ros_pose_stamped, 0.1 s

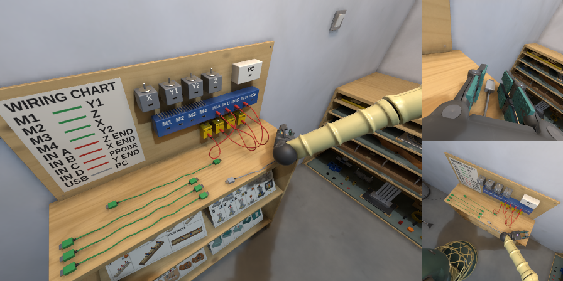R 683 -595 830, 56 -77 -29, -81 -59 1, 34. Camera 278 96 1387, 64 -42 -64, -55 -84 1
pose: {position: {x: 0.6825, y: -0.5949, z: 0.8302}, orientation: {x: 0.718, y: -0.362, z: 0.529, w: 0.271}}
gripper: {position: 0.0340}

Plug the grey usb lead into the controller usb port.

pose: {position: {x: 0.6825, y: -0.5949, z: 0.8303}, orientation: {x: 0.718, y: -0.363, z: 0.529, w: 0.270}}
gripper: {position: 0.0000}
